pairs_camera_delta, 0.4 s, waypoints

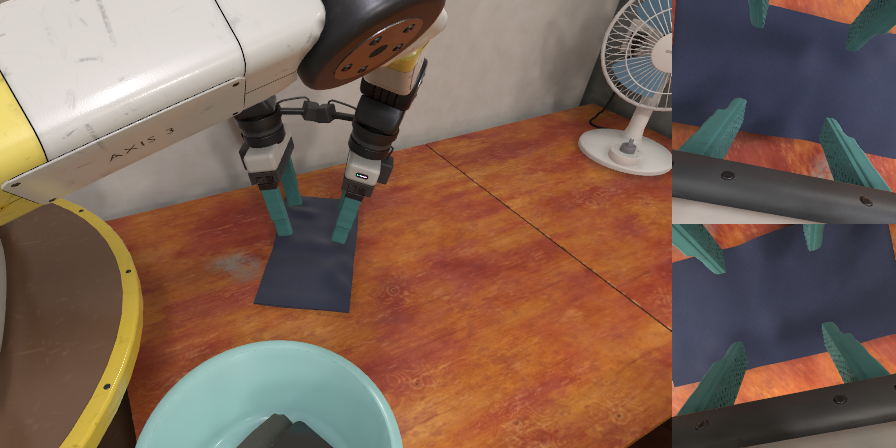R 11 -8 790, -26 74 62, 13 -61 78, 76. L -81 -19 798, 19 79 59, -12 61 -78, 76. Camera 547, 3 -78 -62

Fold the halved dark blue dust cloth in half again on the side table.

R: position x=+0 y=+4 z=+3 rotation rx=+0.0 ry=-0.4 rz=-0.3 | L: position x=+1 y=+5 z=+2 rotation rx=+0.0 ry=-0.4 rz=-0.3
